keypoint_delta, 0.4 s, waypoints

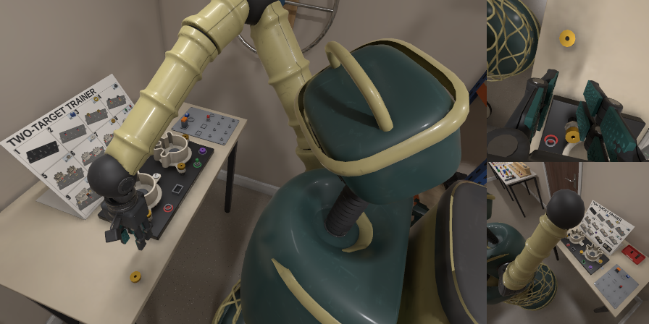R -220 627 335, 0 100 -1, -95 0 32, 36. Base. Camera 737, 7 70 71, 100 -9 0

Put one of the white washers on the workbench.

R492474640500500501500500501 B500500500
